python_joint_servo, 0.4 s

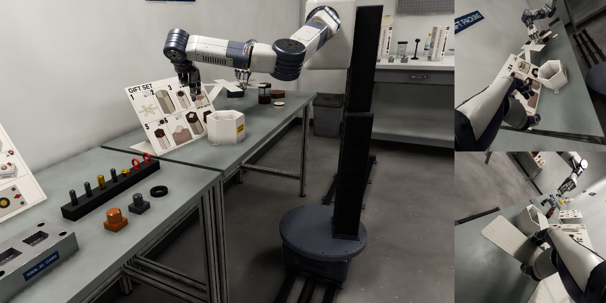R joints 27 42 -33 120 77 -75 -42, 428 -109 991, 13 10 -99, 1 99 10, 34, tips 16 22 124, 24 74 125, 6 68 125, -10 43 56, -22 42 51. L joints 45 69 -30 72 -62 95 100, 495 454 1084, 3 -17 -99, -17 97 -17, 42, tips 15 -18 124, 24 -75 125, 7 -75 125, -10 -41 66, -21 -39 59. Torso joints 785. Base. Camera 114 1513 1327, 23 -89 -39, -97 -23 -5
right.servo_j([0.474, 0.737, -0.577, 2.101, 1.339, -1.306, -0.732])
right.gripper.move(0.034)
right.move_thumb(0.016, 0.022, 0.124)
right.move_index(0.024, 0.074, 0.125)
right.move_middle(0.006, 0.068, 0.125)
right.move_ring(-0.010, 0.043, 0.056)
right.move_little(-0.022, 0.042, 0.051)
left.servo_j([0.784, 1.201, -0.529, 1.264, -1.089, 1.657, 1.750])
left.gripper.move(0.042)
left.move_thumb(0.015, -0.018, 0.124)
left.move_index(0.024, -0.075, 0.125)
left.move_middle(0.007, -0.075, 0.125)
left.move_ring(-0.010, -0.041, 0.066)
left.move_little(-0.021, -0.039, 0.059)
torso.move(0.785)
base.move(0.000, 0.000, 0.000)

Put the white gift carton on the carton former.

right.servo_j([0.613, 0.508, -0.762, 1.992, 1.352, -1.408, -0.870])
right.gripper.move(0.019)
right.move_thumb(0.017, 0.038, 0.121)
right.move_index(0.023, 0.065, 0.123)
right.move_middle(0.006, 0.062, 0.123)
left.servo_j([0.781, 1.202, -0.528, 1.264, -1.087, 1.655, 1.748])
left.gripper.move(0.041)
left.move_index(0.024, -0.075, 0.126)
left.move_little(-0.021, -0.040, 0.059)
